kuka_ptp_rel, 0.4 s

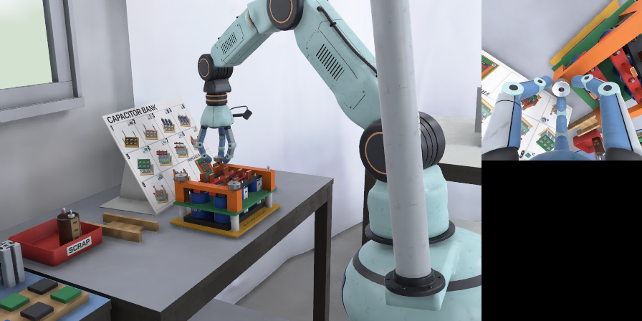R joints 22 31 82 4 59 -131, 515 -209 134, 0 0 -100, -30 95 0, 37, tips 0 -26 146, 23 13 146, -24 13 147. Torso joints 270. Base. Camera -218 948 493, 48 -84 -26, -87 -49 -2

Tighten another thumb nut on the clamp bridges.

PTP_REL {A1 0.03, A2 0.12, A3 -0.22, A4 0.05, A5 0.26, A6 -32.68}
GRIP(22.2)
SET_thumb({thumb_x 0.0, thumb_y 5.3, thumb_z 0.0})
SET_index({index_x -4.7, index_y -2.9, index_z 0.1})
SET_middle({middle_x 6.2, middle_y -3.4, middle_z 0.1})
